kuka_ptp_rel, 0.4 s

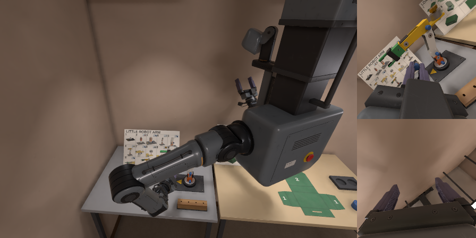R joints 0 -5 3 132 -6 5 -1, 502 -247 661, 68 0 73, 0 100 0, 94. L joints 9 84 -84 112 43 23 4, 332 311 223, 71 -66 -24, -59 -37 -72, 14. Torso joints 546. Base. Camera -361 591 1017, 79 -35 -50, -40 -92 1

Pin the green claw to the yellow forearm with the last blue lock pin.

R: PTP_REL {A1 -0.06, A2 -0.03, A3 -0.04, A4 0.02, A5 0.01, A6 0.03, A7 -0.04}
L: PTP_REL {A1 -0.58, A2 -11.28, A3 3.37, A4 -12.14, A5 15.57, A6 10.12, A7 -0.97}
L: GRIP(0.4)
